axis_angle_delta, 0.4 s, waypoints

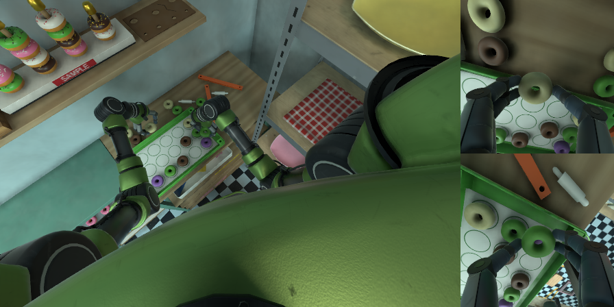R 485 -54 69, 0 1 -100, -62 -79 -1, 46, tips 0 -31 145, 12 31 146, -12 32 146. L 606 182 66, -1 0 -100, 53 -85 0, 47, tips 0 31 145, 12 -32 146, -12 -32 146. Base. Camera 84 -19 848, 30 -12 -94, -37 -93 0

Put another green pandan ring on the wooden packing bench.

right position: 7.0 -9.8 -0.4; rotation: -0.03 -0.03 -1.00 11.9; gripper: 3.1; thumb: 0.0 0.8 -0.1; index: 0.0 -0.6 -0.1; middle: 0.0 -0.7 -0.1
left position: 2.2 1.3 -3.0; rotation: 0.16 -0.04 0.99 3.4; gripper: 3.2; thumb: 0.0 -0.8 -0.2; index: 0.0 0.7 -0.1; middle: 0.0 0.7 -0.1
base: 0.0 0.0 0.0
